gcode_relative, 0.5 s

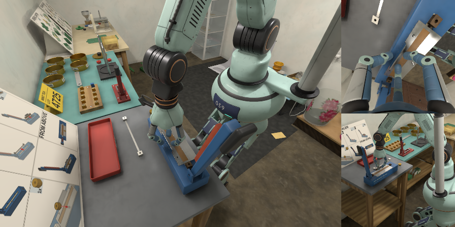R 402 59 84, 0 -1 -100, -98 19 0, 28, tips 0 -22 147, 19 11 146, -19 11 147. Base. Camera 586 342 498, -42 -61 -67, -81 58 -2

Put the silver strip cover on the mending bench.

G91 G1 X0.6 Y-0.3 Z-7.1 A0.0 B0.0 C0.0 S22.0
M100 (thumb) 0.0 4.8 0.1
M100 (index) -4.3 -2.3 -0.1
M100 (middle) 4.6 -2.2 0.2
